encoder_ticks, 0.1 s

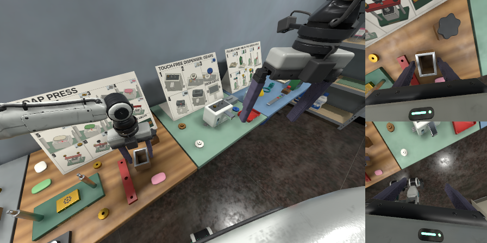R joints -6 117 29 121 -56 93 -123, 321 -330 1047, 0 0 -100, -28 -96 0, 128. L joints 95 20 -107 94 94 -75 74, 452 60 815, 0 0 -100, 3 -100 0, 73. Torso joints 305. Base. Camera 148 -25 1278, 68 -22 -70, -30 -95 0
1977,3381,2383,3424,1416,3109,648,128,3130,2280,835,3122,3115,1196,2895,73,305,0,0,2048

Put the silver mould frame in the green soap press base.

1977,3382,2383,3424,1416,3109,648,128,3130,2279,835,3121,3115,1196,2895,33,305,0,0,2048
